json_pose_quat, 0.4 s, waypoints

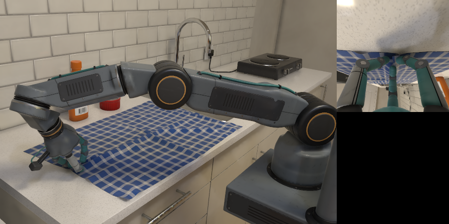R 547 383 929, 5 -50 -87, 90 -35 25, 17, tips 0 -17 145, 15 8 144, -14 8 144. Camera -139 882 1412, 56 -74 -36, -78 -62 5
{"arm": {"position": [0.547, 0.383, 0.929], "rotation": [0.230, 0.814, 0.521, -0.118], "gripper": 0.017, "thumb": [0.000, -0.017, 0.145], "index": [0.015, 0.008, 0.144], "middle": [-0.014, 0.008, 0.144]}}

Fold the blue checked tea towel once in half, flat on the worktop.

{"arm": {"position": [0.547, 0.386, 0.927], "rotation": [0.229, 0.811, 0.525, -0.119], "gripper": 0.000, "thumb": [0.000, -0.011, 0.144], "index": [0.007, 0.004, 0.143], "middle": [-0.007, 0.004, 0.143]}}
